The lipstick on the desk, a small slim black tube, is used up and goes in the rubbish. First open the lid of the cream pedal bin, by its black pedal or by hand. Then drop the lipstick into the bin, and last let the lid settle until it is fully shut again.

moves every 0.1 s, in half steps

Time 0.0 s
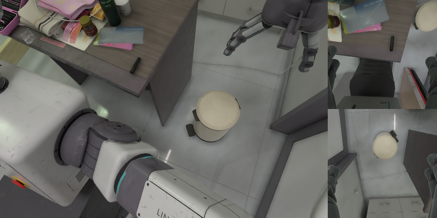C569 R546587308499600501408499538126t500425646i512574647m488574647e528560222 L453585373501600500591499460126t500575645i512426647m488426647e370567386

R497496498 L497498498
E510498
E535492
E568485
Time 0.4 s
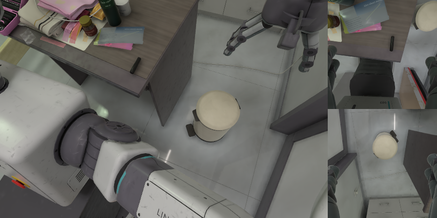C569 R546587308499600501408499538126t500425646i512574647m488574647e528560222 L453585372501600500591499460126t500575645i512426647m488426647e370567386

E597478
E611475
L497496500 E608476
E585481
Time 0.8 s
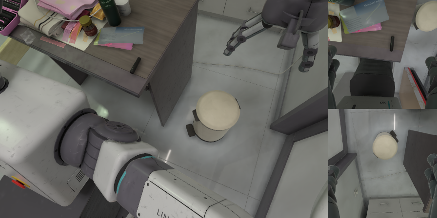C569 R546587308499600501408499538126t500425646i512574647m488574647e528560222 L453585373501600500591499460126t500575645i512426647m488426647e370567386

E550489
hold
R497498499
hold
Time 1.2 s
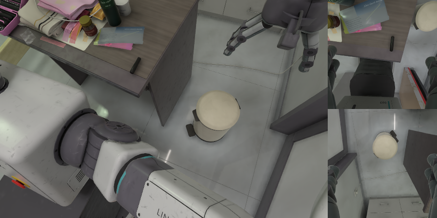C569 R546587308499600501408499538126t500425646i512574647m488574647e528560222 L453585373501600500591499460126t500575645i512426647m488426647e370567386

hold
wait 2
R490500501t500504500i500496500m500496500e497490505 L487496500
R480506505t500509500i500491500m500491500e491482503 L478496503e480492503
R469510508t500512500i500489500m500489500e484474501 L465494508e463484504
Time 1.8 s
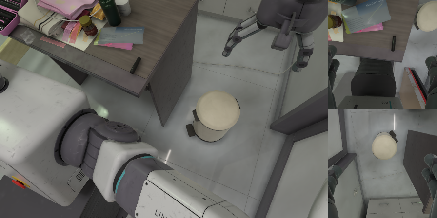C569 R544588309499600501408499538119t500431646i512567647m488567647e526559222 L450585373501600500591499459126t500575645i512426647m488426647e368566386

R460514513t500510500i500489500m500489500e478466503 L453492510e453480503
R453520518t500508500i500489500m500489500e477464506 L442490511e441476501
R446526520t500506500i500489500m500489500 L437488513e433470495
R438530523t500506500i500489500m500489500 L432488517e425470491
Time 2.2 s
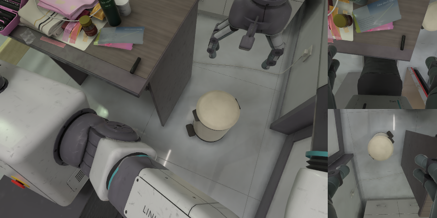C569 R533594314500600501408499538095t500442646i512554647m488554647e522552222 L438583377501600500591499459126t500575645i512426647m488426647e354561386

R435530526t500506500i500489500m500489500 L429488515e424472488
R433532527t500507500i500489500m500489500 L429490515e428482488
R433532527t500507500i500489500m500489500 L429488515
R432532525t500508500i500489500m500489500e511490532 L429490515
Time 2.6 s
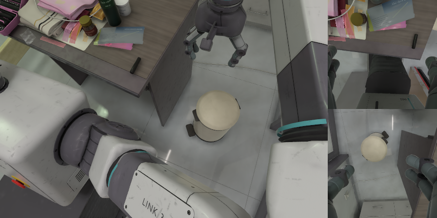C569 R519601320500600501408499538075t500449646i512541647m488541647e522550226 L424581381501600500591499460126t500575645i512426647m488426647e338556384

R432532525t500509500i500488500m500488500 L430490517
R435532526t500509500i500488500m500488500 L430488517
R434532524t500509499i500489499m500489499 L427488516e445510493
R432532525t500509499i500494499m500494499 L429488515
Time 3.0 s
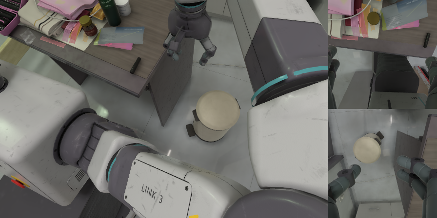C569 R506609326500600501408499538051t500460646i512528647m488528647e522545233 L409580385501600500591499460126t500575645i512426647m488426647e325559384

R432532525t500512500i500496500m500496500 L430488513
R432536525t500512500i500498500m500498500e498482558 L439492514
R435532526t500503500i500497500m500497500e510494560 L454492513
R441530524t500512497i500489497m500489497e511496564 L467492509e476504491
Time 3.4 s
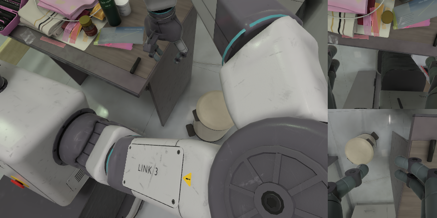C569 R491617333500600500408500538038t500470646i512525646m488525646e522540244 L397578388501600500591499460126t500575645i512426647m488426647e315562382

R444526521t500503500i500499500m500499500e513498563 L475492502
R451522517t500510498i500495499m500495499e514504559 L484494497
R460518513t500498501i500505501m500505501
R470514512t500498501e498496539 L499498498
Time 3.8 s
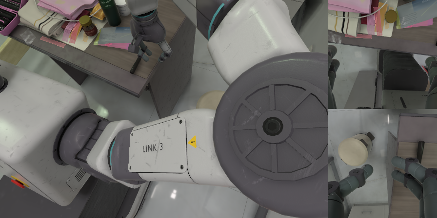C569 R483622337500600501408499538027t500478644i512521646m488521646e523540255 L395578389501600500591499459126t500575645i512426647m488426647e312562381

R479508507i500504501m500504501e504502530
R488502502
hold
hold
